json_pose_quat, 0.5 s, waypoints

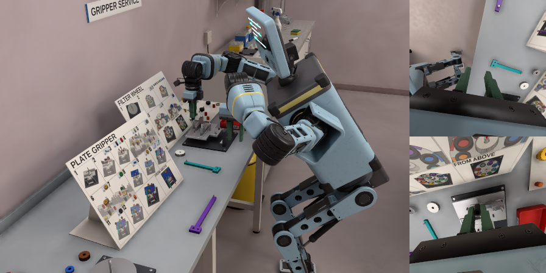R 551 -62 115, 1 1 -100, -24 -97 -1, 14. L 350 270 171, -1 1 -100, 97 -24 -1, 32. Base. Camera 321 1596 828, 10 -89 -44, -99 -10 -1
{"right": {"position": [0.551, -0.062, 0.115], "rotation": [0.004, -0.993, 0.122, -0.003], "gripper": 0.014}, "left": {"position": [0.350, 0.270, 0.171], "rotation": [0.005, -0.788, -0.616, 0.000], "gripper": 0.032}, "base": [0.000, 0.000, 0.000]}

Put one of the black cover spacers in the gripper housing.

{"right": {"position": [0.550, -0.062, 0.111], "rotation": [0.003, -0.993, 0.122, -0.002], "gripper": 0.000}, "left": {"position": [0.350, 0.270, 0.172]}}
